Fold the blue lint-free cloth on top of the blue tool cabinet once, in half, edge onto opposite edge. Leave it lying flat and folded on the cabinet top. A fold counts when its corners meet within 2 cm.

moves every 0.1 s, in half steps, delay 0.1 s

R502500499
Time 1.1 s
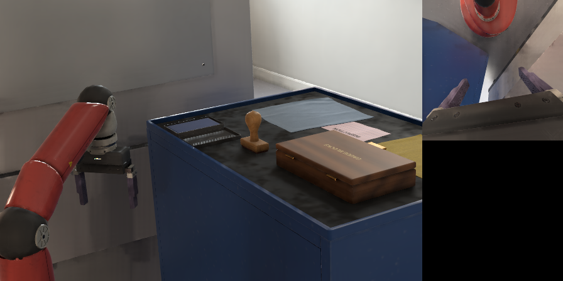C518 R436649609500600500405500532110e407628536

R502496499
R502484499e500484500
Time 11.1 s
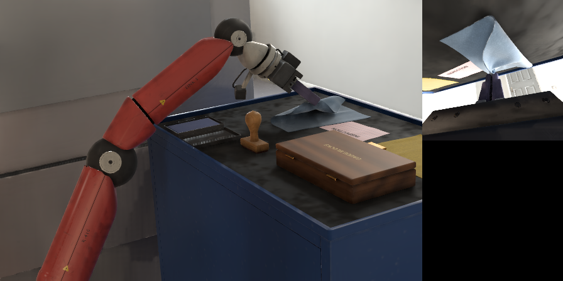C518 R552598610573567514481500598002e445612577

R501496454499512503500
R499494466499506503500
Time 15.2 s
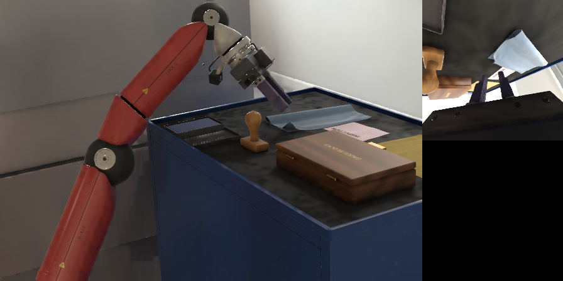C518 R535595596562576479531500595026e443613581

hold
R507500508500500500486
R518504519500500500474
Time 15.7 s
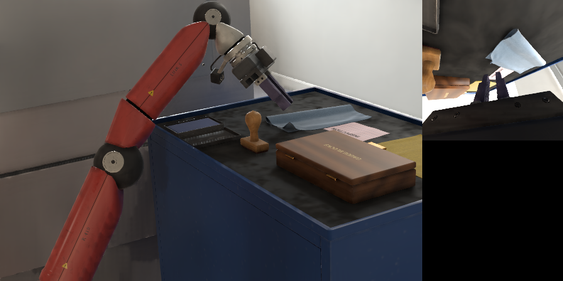C518 R536595598562576479531500595007e450616581

R516528517
R510530513
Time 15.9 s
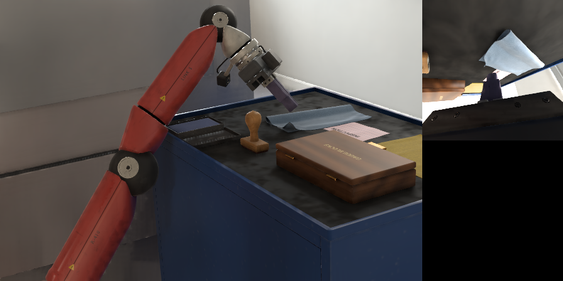C518 R539598600562576479532500595000e455619581

R500526504
R497522493
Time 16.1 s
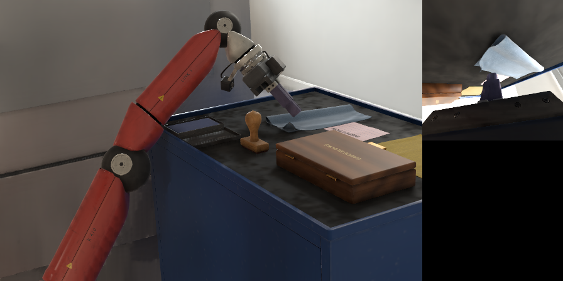C518 R541602602562576479531500595000e449617584

R491514484
R489506478e462484502
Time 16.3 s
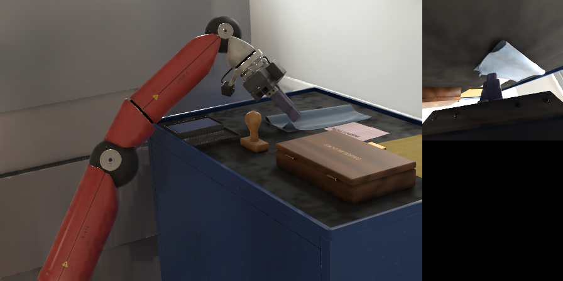C518 R541604602562576479531500595000e443615585

R489502478
R491502478
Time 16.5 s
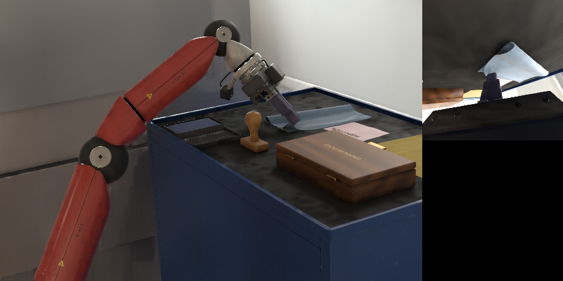C518 R540605600562576479531500595000e439613585

R493502481
R495502487
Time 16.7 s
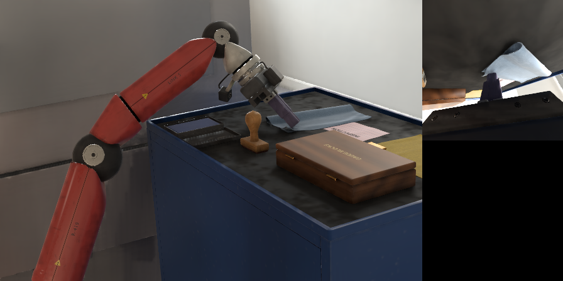C518 R539606598562576480531500595000e436611584

R496504495
R499506496
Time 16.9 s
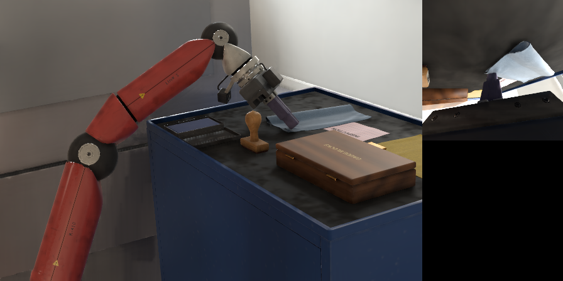C518 R538606596562576480531500595000e435610584

R499506498
R499504498
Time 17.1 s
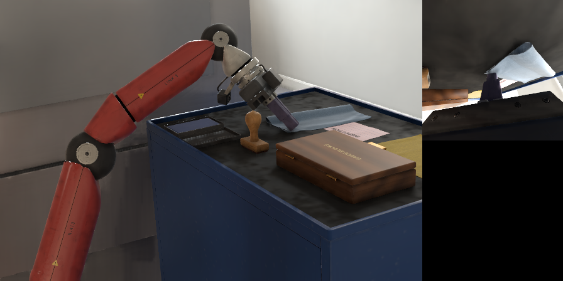C518 R538607596562576479531500595000e434610583

R499504498
hold
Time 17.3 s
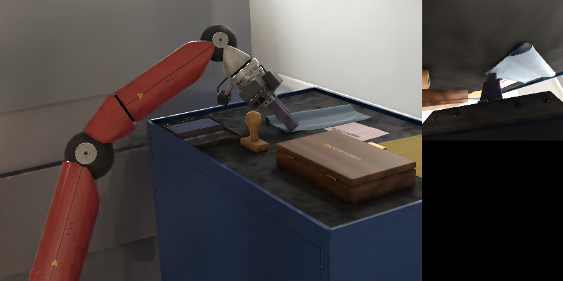C518 R538607596562576479531500595000e433610583

hold
R499498498
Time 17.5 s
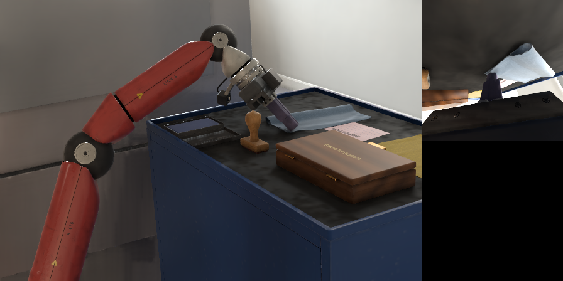C518 R538607596562576479531500595000e433610583

R499490498
R498478501500496500500
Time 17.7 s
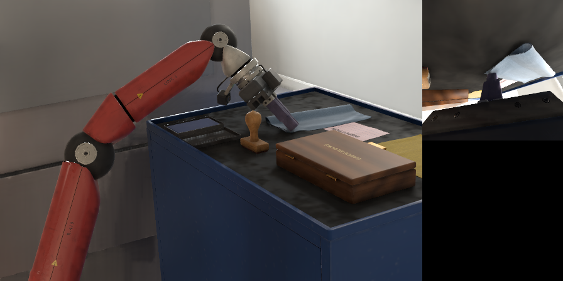C518 R538606596562576479531500595000e433610583

R494470500499492498516
R488464503500486496500
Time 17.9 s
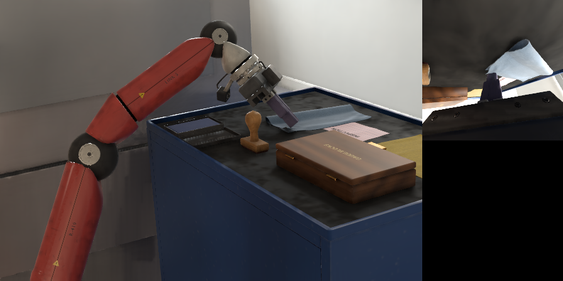C518 R538605596562576480530500595000e435610583

R481458507499482492536
R477458511498480490500
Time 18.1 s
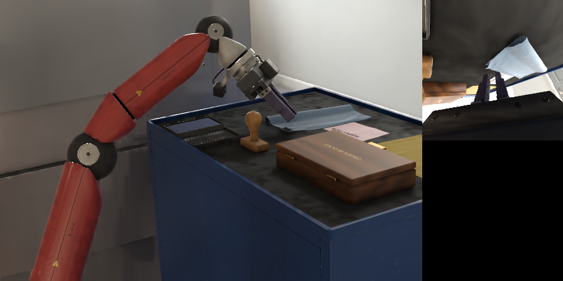C518 R537600597565574484524500597021e435610582

R475462512498480490500
R484476509500486494500
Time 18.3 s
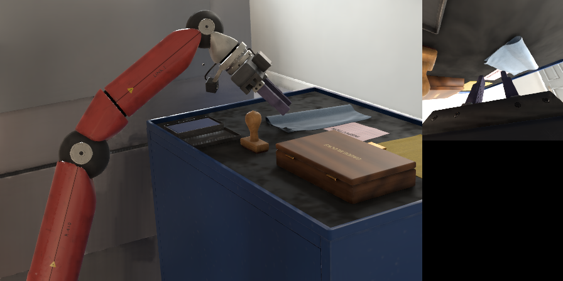C518 R535597598568572487519500598036e432608580

R493490503499494498500
hold
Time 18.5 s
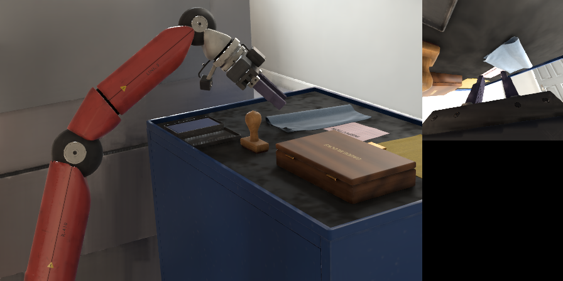C518 R533594599570570491513500599036e429606578

hold
R487484501501494502508
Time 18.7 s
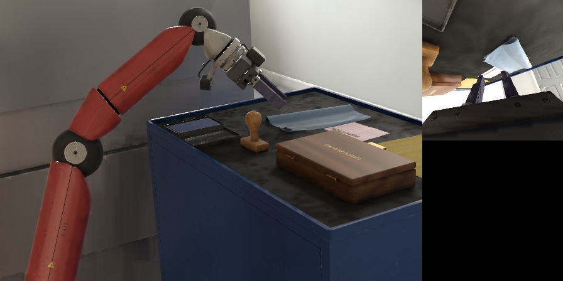C518 R533594599570571491513500599036e429606578

R476472505501488502515
R471466507501482502500
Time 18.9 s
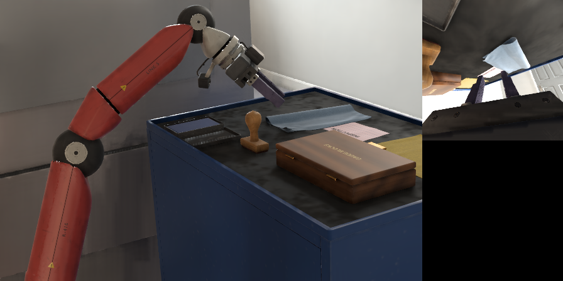C518 R531592600570571493510500600045e429606578

R468468511501476502507
R466468511501472502500
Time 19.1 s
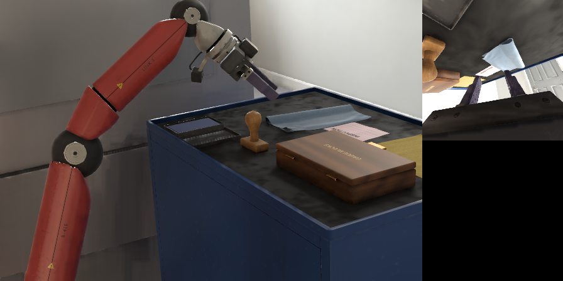C518 R528589601570572498503500600057e429606576

R460468512501472502507
R456470513499474503500
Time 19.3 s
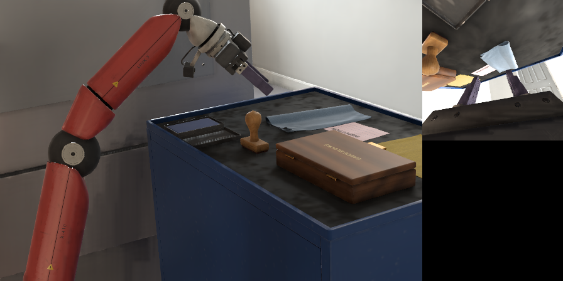C518 R525585602569572505492500600064e428605574

R452470515501476502505
R455472516501482502500
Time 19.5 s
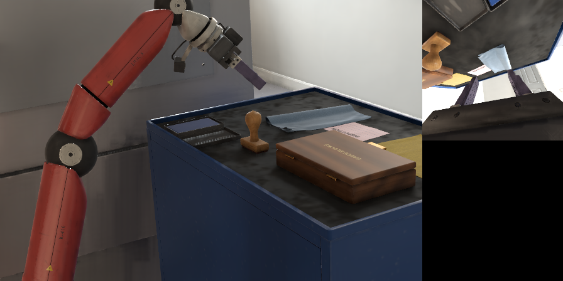C518 R520582604568572511483500599070e427604572

R460476512500490500500
R477488507
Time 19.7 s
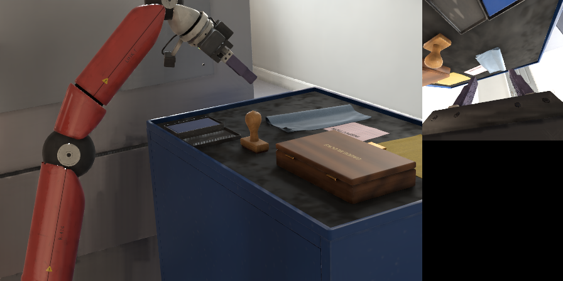C518 R515579605567573515478500597070e426603570

R490496502500498500500
hold
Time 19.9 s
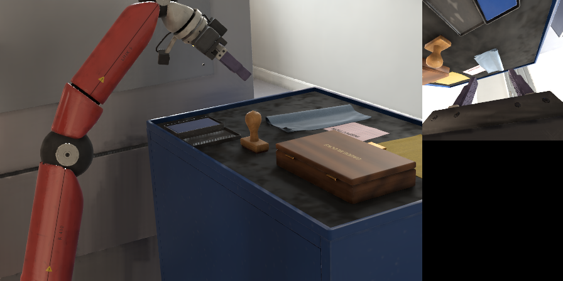C518 R513578606567572516477500597070e425603570

hold
hold
hold
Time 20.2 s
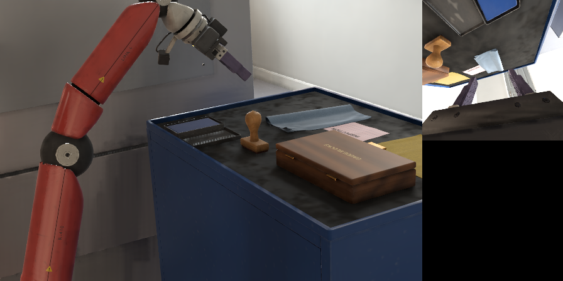C518 R513579606567573516476500597070e425603570

R501498497
hold
hold
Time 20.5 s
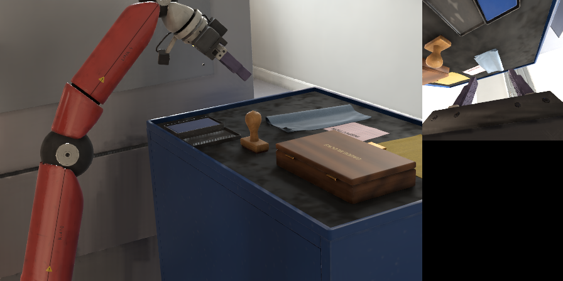C518 R513579606567573516476500597070e426603570

hold
hold
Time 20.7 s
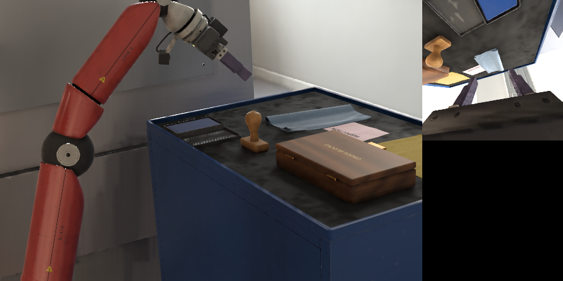C518 R513579606567573516476500597070e426603570

hold
hold
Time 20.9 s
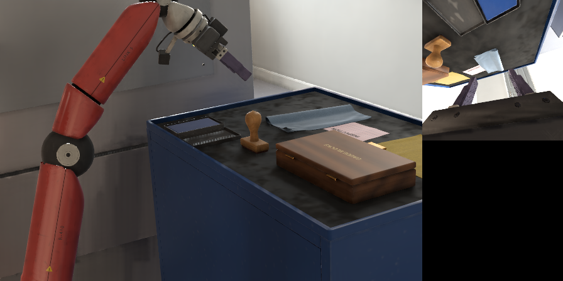C518 R513579606567573516476500597070e426603570

hold
hold
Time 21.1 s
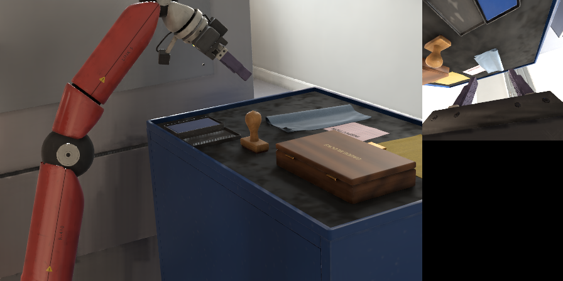C518 R513579606567573516476500597070e426603570

hold
hold
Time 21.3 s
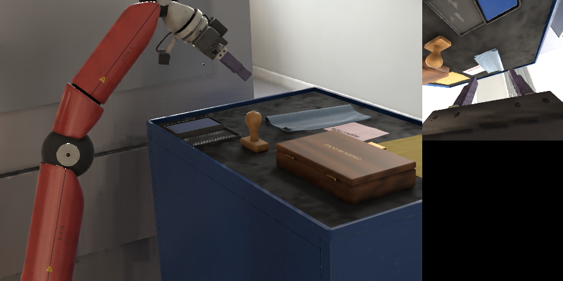C518 R513579606567573516476500597070e426603570

done
